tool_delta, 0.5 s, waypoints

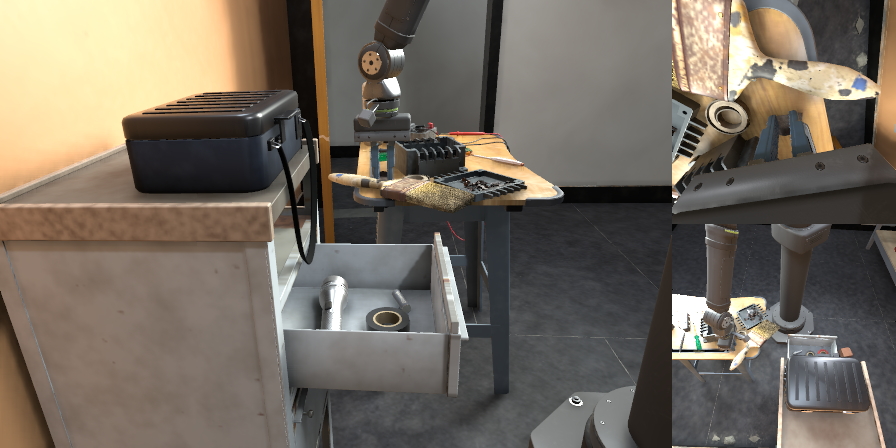R 86 276 961, 1 100 0, -99 1 15, 17. Camera 815, -2 37 93, 100 5 0

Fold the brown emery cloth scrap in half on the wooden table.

R506501502500501506501
